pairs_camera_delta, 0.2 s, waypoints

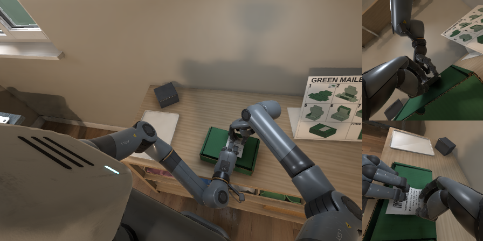R 261 90 843, 17 79 58, -64 -36 68, 24, tips 17 26 124, 25 68 125, 6 65 123, -13 40 67. L 221 135 809, 33 -24 91, -15 94 30, 12, tips 18 -33 124, 25 -62 124, 6 -61 124, -13 -42 58. Base. Camera 1649, -15 -56 -82

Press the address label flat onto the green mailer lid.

R: position x=+3 y=+5 z=+4 rotation rx=-0.7 ry=+0.1 rz=+0.1 grip=+7 thumb thumb_x=+0 thumb_y=+0 thumb_z=+0 index index_x=+0 index_y=+0 index_z=+0 middle middle_x=+0 middle_y=+14 middle_z=+5 ring ring_x=+0 ring_y=+0 ring_z=+1 | L: position x=+0 y=+0 z=+0 rotation rx=-0.1 ry=+0.0 rz=+0.1 grip=+14 thumb thumb_x=-1 thumb_y=+11 thumb_z=-1 index index_x=+0 index_y=-3 index_z=+0 middle middle_x=+0 middle_y=-3 middle_z=+0 ring ring_x=+0 ring_y=+1 ring_z=+5 | base forward=+0 left=+0 turn_left=+0.0
